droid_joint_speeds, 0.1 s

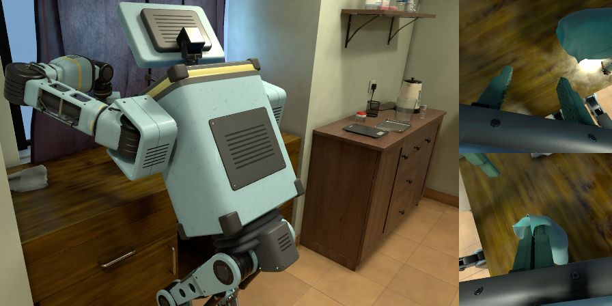R joints 130 46 -92 113 107 -48 -12, 506 -61 1005, 18 68 -71, 97 -25 0, 2. L joints 143 34 -100 108 101 -75 33, 507 98 1003, 20 -17 -97, -64 -77 0, 60. Torso joints 365. Base. Camera -731 745 1399, 63 -69 -36, -73 -69 4

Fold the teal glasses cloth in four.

[0.00, 0.00, 0.01, -0.02, 0.02, -0.01, -0.02, 1.00, 0.00, -0.01, 0.00, 0.01, 0.00, 0.00, 0.01, 0.45, 0.000, 0.000, 0.000, 0.00]
